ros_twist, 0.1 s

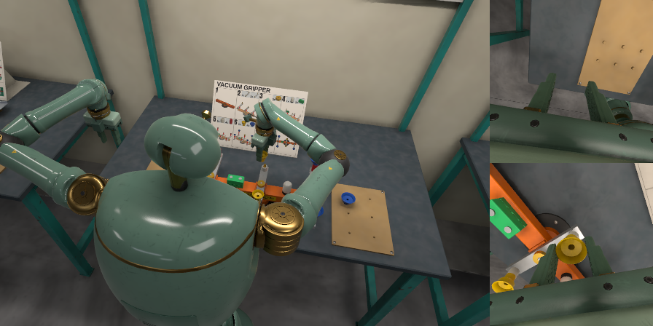R 507 -145 171, 1 0 -100, 94 -34 1, 40. L 391 402 242, 0 0 -100, -1 -100 0, 45. Base. Camera -354 -215 1019, 68 11 -72, 19 -98 3

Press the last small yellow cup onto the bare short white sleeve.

right_twist: {linear: {x: -0.004, y: -0.045, z: -0.017}, angular: {x: 0.00, y: 0.00, z: 0.00}}
right_gripper: {position: 0.030}
left_twist: {linear: {x: 0.000, y: 0.000, z: 0.000}, angular: {x: 0.00, y: 0.00, z: 0.00}}
left_gripper: {position: 0.045}
cmd_vel: {linear: {x: 0.000, y: 0.000}, angular: {z: 0.00}}
